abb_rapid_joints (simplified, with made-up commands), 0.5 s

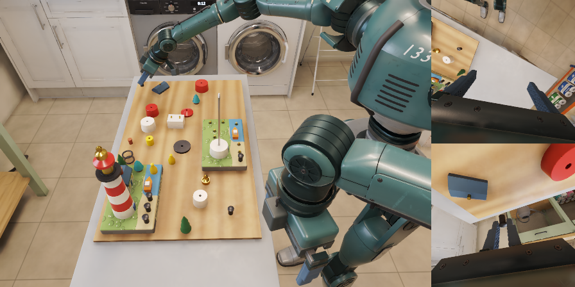R joints 76 57 -107 47 90 -30 23, 599 -605 932, 53 -24 -81, 42 91 1, 17. L joints 124 53 -118 111 -71 84 -128, 420 240 1149, 0 0 -100, 0 100 0, 110. Torso joints 504. Base. Camera 582 422 1595, -18 -67 -72, -96 27 -1
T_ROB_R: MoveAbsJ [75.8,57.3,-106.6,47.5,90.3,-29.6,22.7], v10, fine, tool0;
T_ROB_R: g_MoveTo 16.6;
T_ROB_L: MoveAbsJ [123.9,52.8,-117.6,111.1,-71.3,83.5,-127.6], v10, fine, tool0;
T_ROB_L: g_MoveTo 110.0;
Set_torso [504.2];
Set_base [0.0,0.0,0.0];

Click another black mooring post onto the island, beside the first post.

T_ROB_R: MoveAbsJ [81.7,71.7,-106.6,75.7,82.2,-30.8,18.3], v300, fine, tool0;
T_ROB_R: g_MoveTo 0.0;
Set_base [-0.1,-0.1,0.0];
